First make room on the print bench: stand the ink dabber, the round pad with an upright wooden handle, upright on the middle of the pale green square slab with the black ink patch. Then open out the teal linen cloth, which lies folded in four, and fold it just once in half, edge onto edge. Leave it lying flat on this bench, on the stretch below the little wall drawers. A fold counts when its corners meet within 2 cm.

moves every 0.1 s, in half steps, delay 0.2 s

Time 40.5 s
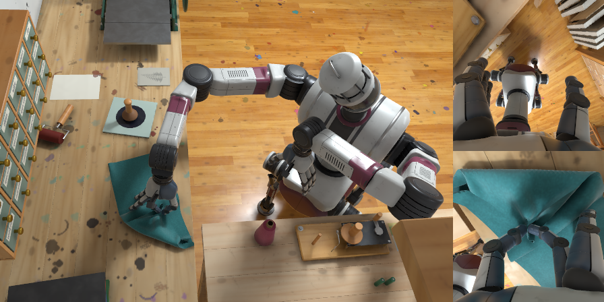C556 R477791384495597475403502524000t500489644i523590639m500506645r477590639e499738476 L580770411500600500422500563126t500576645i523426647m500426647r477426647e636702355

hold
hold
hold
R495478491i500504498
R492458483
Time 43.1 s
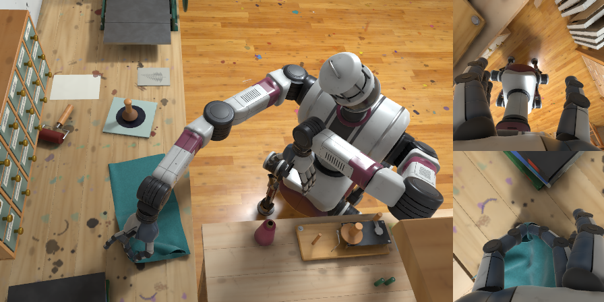C556 R460785343474586456413500550000t500490644i523579645m500506645r477584643e518740436 L579770411500600500422500562126t500576645i523426647m500426647r477426647e636702355

hold
hold
R500502498
hold
hold
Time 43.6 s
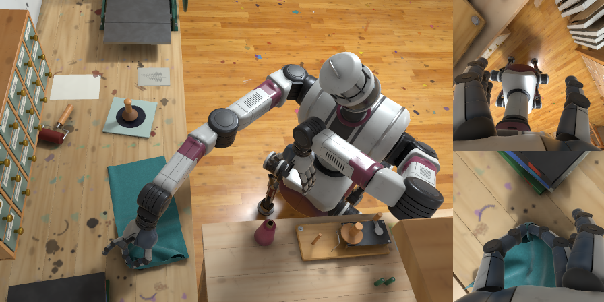C556 R459787341472584454414500552000t500490644i523578645m500506645r477584643e521742433 L580770411500600500422500562126t500576645i523426647m500426647r477426647e636702355

Rt500518491i500501500m500475485r500505497
Rt500509495i500509496m500486492r500512492
Rt500496499i500514492m500504499r500517488
Rt500488501i500520487m500514502r500511491
Rt500487501i500518487m500516502
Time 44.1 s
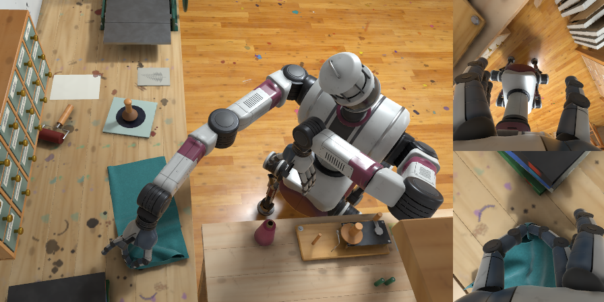C556 R459788341472584454414500552000t500489644i523583643m500507645r477590639e521742433 L580770411500600500422500562126t500576645i523426647m500426647r477426647e636702355

Rm500512502r500504497
Rt500495501m500505501
hold
Rr500504497
Rr500504496
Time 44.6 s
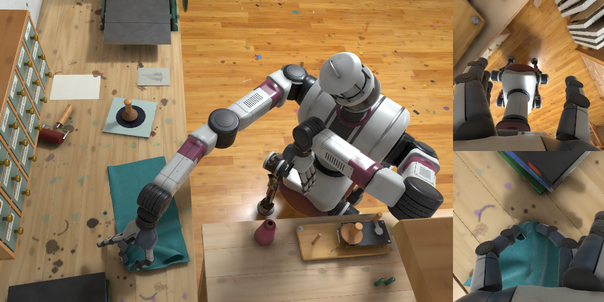C556 R459788341472584454414500552026t500477645i523602629m500521647r477598634e521742433 L580770411500600500422500563126t500576645i523426647m500426647r477426647e636702355

hold
Rr500503497
hold
R500494500t500502499m500498499
R500472500t500506499i500498502m500492498r500498502
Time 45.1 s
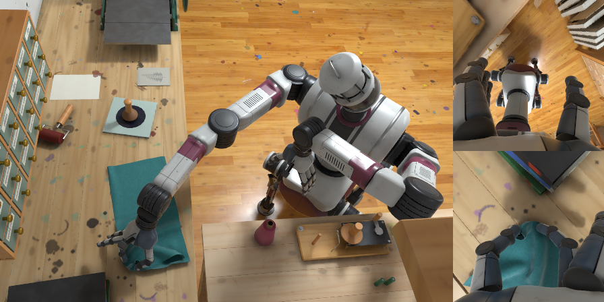C556 R459788341472584454414500552027t500477645i523603629m500522647r477602629e521742433 L580770411500600500422500563126t500576645i523426647m500426647r477426647e636702355

R504454501t500502499i500500501m500498499r500501500
R513452506500506498500t500500501m500501501
R520464513501516494500t500498500m500503501
R526478514502534488500
R532488515505550482500i500501499
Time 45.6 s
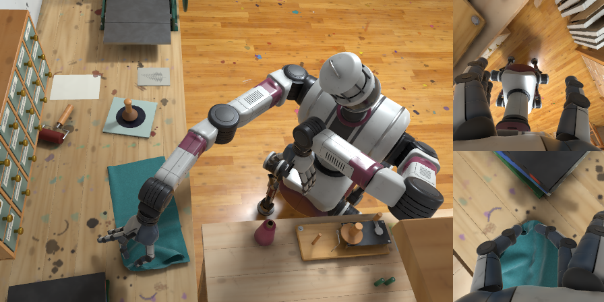C556 R461779341471584455416500554022t500479645i523602630m500519646r477602629e520738434 L580770411500600500422500563126t500576645i523426647m500426647r477426647e636702355

R540492518505556481500
R543494523505558481500
R545494525505560481500i500502498
R547494523505560479500
R547494523505558479500
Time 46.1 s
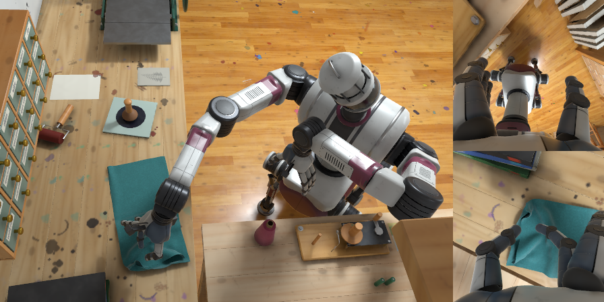C556 R469776346468590470445508583024t500478645i523601631m500520646r477601630e519732436 L579770411500600500422500563126t500576645i523426647m500426647r477426647e636702355

R547494523505558479500
R547494523505560479500
R547494523507560479500
R545496525507560479500
R545496523505558481500
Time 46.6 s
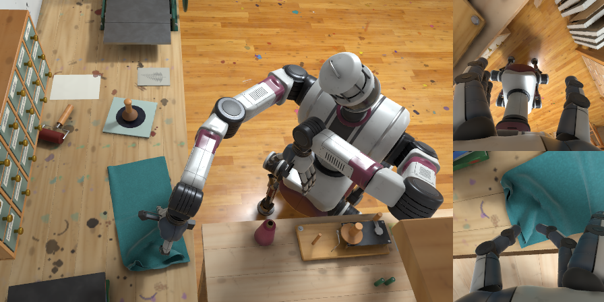C556 R483775353475597491504510599024t500478645i523601631m500520646r477601630e523729433 L580770411500600500422500562126t500576645i523426647m500426647r477426647e636702355

R543496523505554481500
R538496520505546482500
R526496514504534486500
R517498511501522492500
R507500505501510496500
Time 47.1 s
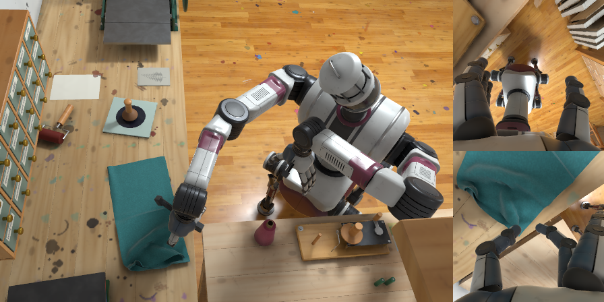C556 R493774359489599503547502588024t500478645i523601631m500520646r477601630e526728431 L580770411500600500422500563126t500576645i523426647m500426647r477426647e636702355

R502500502
hold
hold
R501504494501494504500
R504508488503486508500
